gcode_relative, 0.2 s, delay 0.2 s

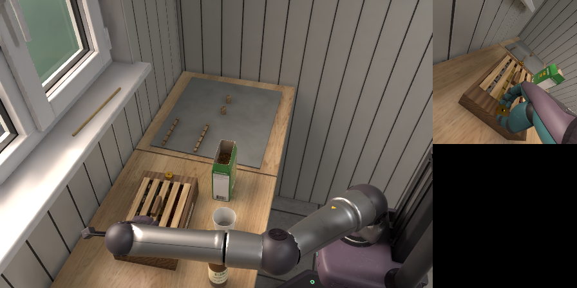R 654 214 105, 0 0 -100, 16 -99 0, 20, tips 16 30 124, 24 64 126, 6 65 125, -10 43 56, -22 42 51. Base. Camera 283 711 1052, 20 -70 -69, -96 -27 -1

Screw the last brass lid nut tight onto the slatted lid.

G91 G1 X0.0 Y0.0 Z0.0 A0.0 B0.0 C-0.2 S4.9
